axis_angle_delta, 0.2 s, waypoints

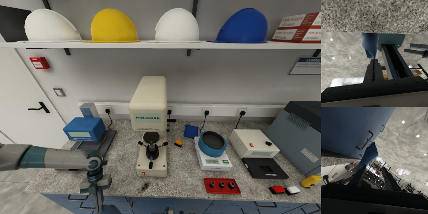R 257 88 799, 0 96 -27, -87 -13 -48, 60. L 288 312 928, -49 -9 -87, 18 -98 0, 3. Camera 142 4 1658, 83 2 -56, 3 -100 0

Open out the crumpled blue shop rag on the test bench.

left position: 0.0 0.0 0.0; rotation: 0.88 -0.44 0.16 0.2; gripper: 0.0
